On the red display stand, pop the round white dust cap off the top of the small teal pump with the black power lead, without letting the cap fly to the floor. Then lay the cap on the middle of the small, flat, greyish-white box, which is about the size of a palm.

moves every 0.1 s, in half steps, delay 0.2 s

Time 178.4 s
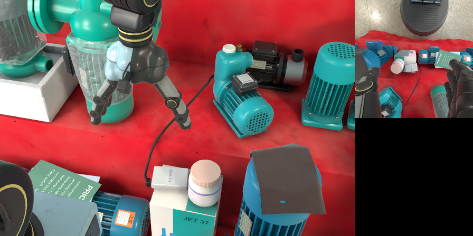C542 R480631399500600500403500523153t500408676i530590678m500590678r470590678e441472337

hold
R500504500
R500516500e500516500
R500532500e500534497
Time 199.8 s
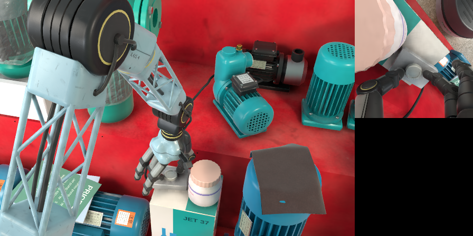C542 R493727441497600507411500454044t500465676i530596676m500532678r470596676e465566372

Ri500515489m500505500r500515489
Rm500502500
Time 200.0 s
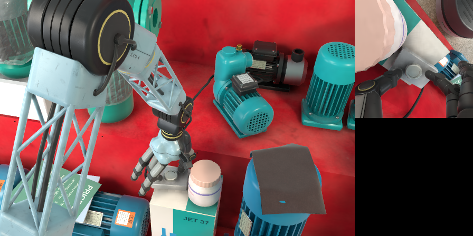C542 R493727441497600507411500454054t500461676i530608669m500538678r470608669e465566372

R500494500i500508494m500499500r500508494
R500486500m500497500
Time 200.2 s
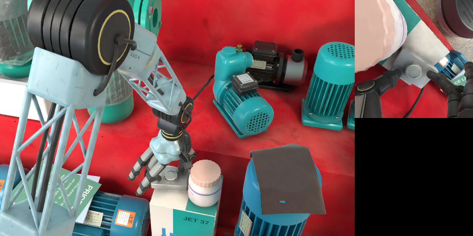C542 R493727441497600507411500454058t500460676i530617663m500541678r470617663e465566372

R499474502m500496500
R499462502
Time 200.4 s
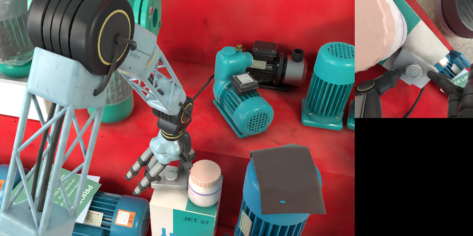C542 R493726441497600507411500454058t500460676i530623658m500542678r470623658e465566372

R499444502
R500430500
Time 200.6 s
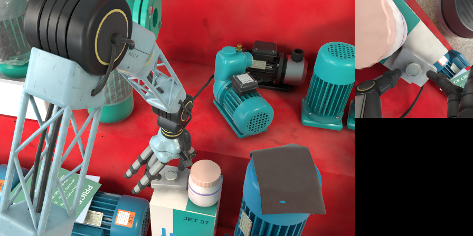C542 R493724441497600507411500454056t500460676i530624657m500539678r470624657e464565370

R502424501
R502426501
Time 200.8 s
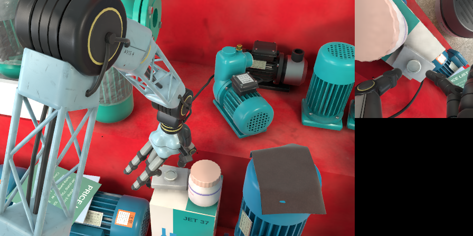C542 R493719441497600507411500454055t500460676i530624658m500538678r470624657e462563367

R502436501
R500450500
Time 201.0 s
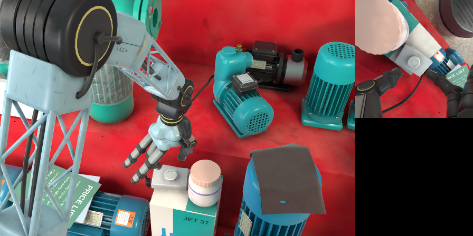C542 R493711441497600507411500454055t500460676i530624658m500538678r470624657e459560362

R499468502
R499480502
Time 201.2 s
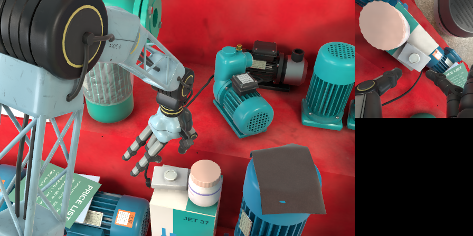C542 R493704441497600507411500454055t500460676i530624658m500538678r470624658e457558358

R500492500
hold
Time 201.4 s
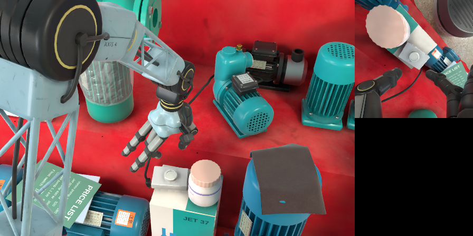C542 R493700441497600507411500454055t500460676i530624658m500538678r470624658e456557356

R500500500
hold
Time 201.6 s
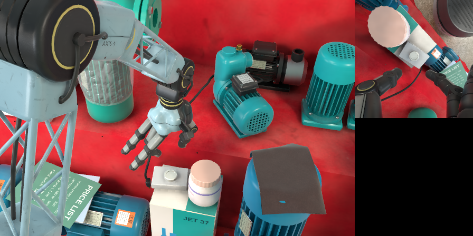C542 R493699441497600507411500454055t500460676i530624658m500538678r470624658e456557356

hold
hold
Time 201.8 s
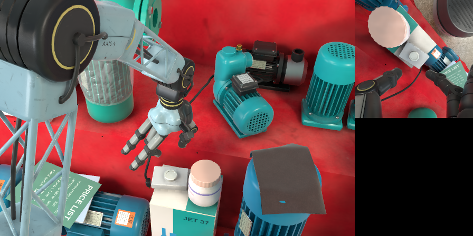C542 R493699441497600507411500454055t500460676i530624658m500538678r470624658e456557356

hold
hold
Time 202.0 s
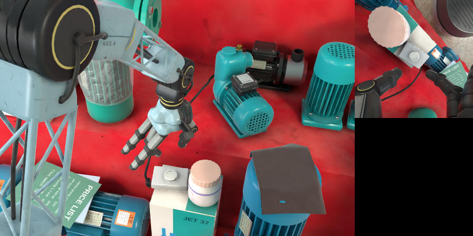C542 R493699441497600507411500454055t500460676i530624658m500538678r470624658e456557356

hold
hold
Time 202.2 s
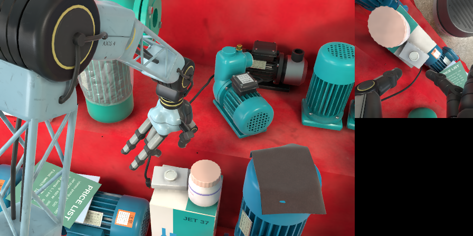C542 R493699441497600507411500454055t500460676i530624658m500538678r470624658e456557356

hold
hold
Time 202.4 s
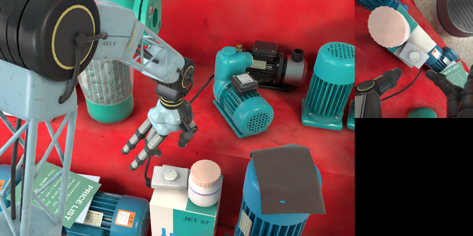C542 R493699441497600507411500454055t500460676i530624658m500538678r470624658e456557356

done
